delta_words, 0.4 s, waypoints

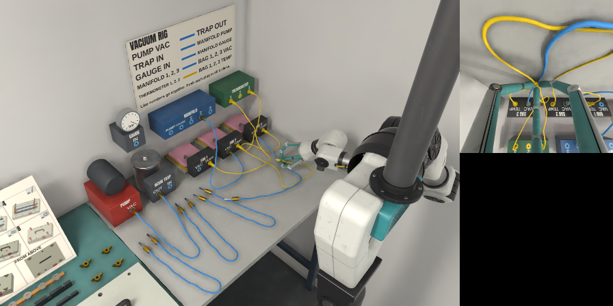R 215 1079 1246, -51 70 50, -85 -36 -38, 7, tips 0 -12 199, 10 6 200, -4 3 197. Base. Camera 1101, 0 64 77, 100 0 0

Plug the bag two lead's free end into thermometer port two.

R right 3 down 2 away 5 close 7t500502499i497497498m500500500 B500500500
